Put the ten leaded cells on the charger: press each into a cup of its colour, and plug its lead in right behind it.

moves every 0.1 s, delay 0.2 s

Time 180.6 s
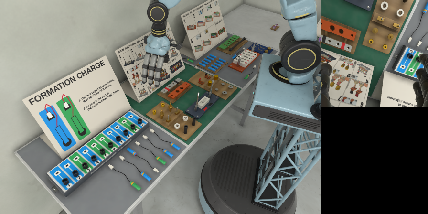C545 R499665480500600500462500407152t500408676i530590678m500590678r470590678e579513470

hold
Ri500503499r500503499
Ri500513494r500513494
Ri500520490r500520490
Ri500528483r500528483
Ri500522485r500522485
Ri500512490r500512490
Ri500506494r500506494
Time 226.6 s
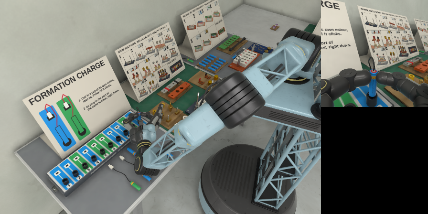C545 R477705446483500599599500517006t500483658i530602673m500512660r470600674e549607365

R500504500
R500505500
R501505500
R501504500
R500503500
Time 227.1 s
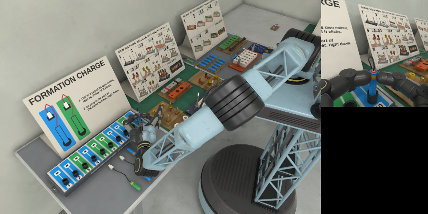C545 R477707446483499599599500517006t500483658i530602673m500512660r470600674e548609365

R500502501
hold
hold
R500500500
hold
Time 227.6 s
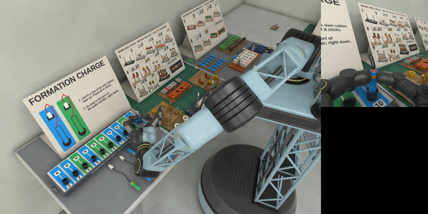C545 R477708446483500599599500517006t500483658i530602673m500512660r470600674e548610365

Rt500504499m500493497r500501499
Rt500506498m500490495
Rt500506497m500489494r500502499
Rt500507497m500488493r500501500
Rm500487493
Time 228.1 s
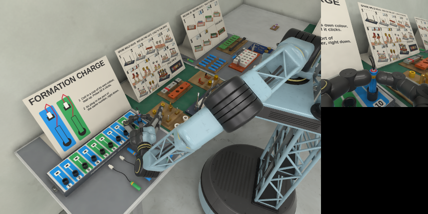C545 R477708446483500599599500517006t500483658i530602673m500512660r470601673e548610365

Rt500508496i500499500m500487492r500498501
Ri500498501m500486492r500497501
R500501500
R501502500t500509495i500496502m500485491r500496502
R501502500
R500503500
R500503501i500497501r500498501
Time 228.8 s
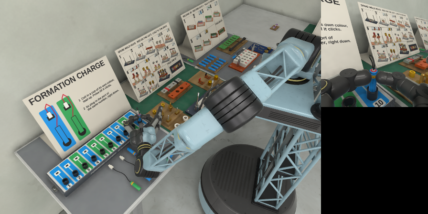C545 R478709446483500599599500517005t500483658i530599675m500512660r470597675e548610365

R500503501
R500503501
R500504501
hold
hold
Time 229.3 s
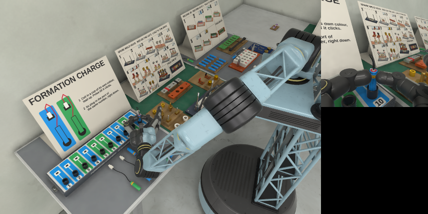C545 R477709447483500599599500517005t500483658i530595676m500512660r470596676e548611365

hold
R500502500
R500503500
hold
R500503500
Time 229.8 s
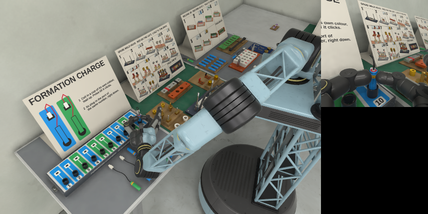C545 R477710446483500599599500517005t500483658i530595676m500512660r470596676e548611365

hold
hold
R500502500
hold
hold
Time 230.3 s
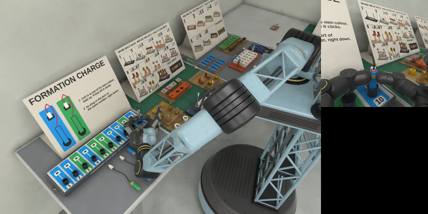C545 R477710446483500599599500517005t500483658i530595676m500512660r470596676e548612365

R500502500
R500503500
hold
R500504500
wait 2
R500502500
R500501500
R500500500
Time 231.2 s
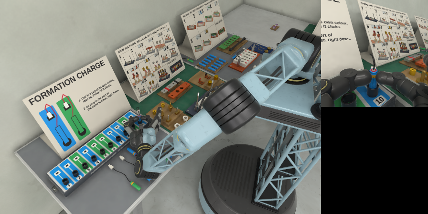C545 R477710447483500599599500517005t500483658i530595676m500512660r470596676e547612365

R501499500
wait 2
Rt500507496i500499500m500489493r500499500
R500500500t500502499i500499500m500496498
Rt500499500i500501500m500501500r500501500
Ri500501500r500501500
Rt500499500m500501500
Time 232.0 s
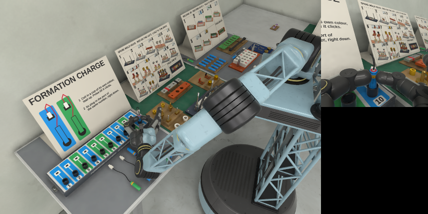C545 R477710446483499599599500517006t500483658i530594676m500512660r470594676e548612365

Rt500498500m500501500
Rt500496500m500503500
R500500501t500492500i500509495m500508500r500509495
Ri500517491m500509500r500517490
Rt500496500i500520488r500519489
Ri500517488r500518488
